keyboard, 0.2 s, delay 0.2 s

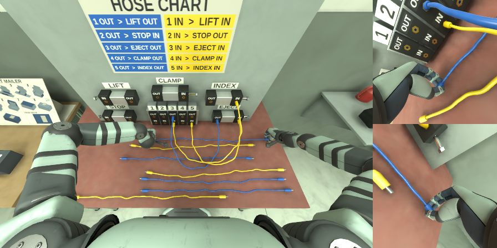R 482 700 392, 14 99 3, 1 -3 100, 9, tips 12 26 105, 20 48 105, 5 47 105, -8 34 50. L -198 699 387, -15 99 2, 11 4 -99, 8, tips 12 -26 105, 19 -47 105, 6 -46 105, -9 -36 46. Base. Head 0 54. Camera 1546, 0 81 58, 100 0 0

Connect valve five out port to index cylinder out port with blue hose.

R> a4 r14 s6 l4 x9 thumb 0 3 -2 index -1 -2 0 middle 0 -1 -1 ring 0 1 -1 L> d3 r14 s4 k1 j3 x8 thumb 1 -4 -2 index -1 2 -1 middle 0 1 -1
